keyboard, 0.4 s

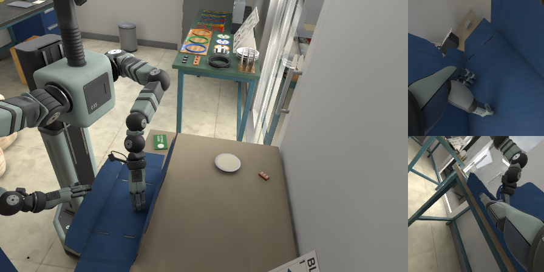R -380 812 588, 33 92 23, 76 -40 52, 23, tips 47 87 63, 22 118 85, 4 127 88, -14 116 87. L -171 793 609, 1 100 0, -22 1 97, 70, tips 12 2 105, 18 -81 105, 3 -80 105, -10 -81 102. Base. Camera 1628, 6 62 78, 100 -9 0

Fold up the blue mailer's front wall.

R> d52 r16 s12 k6 j9 middle 0 0 -1 ring 0 3 -4 L> z5 thumb -1 1 -2
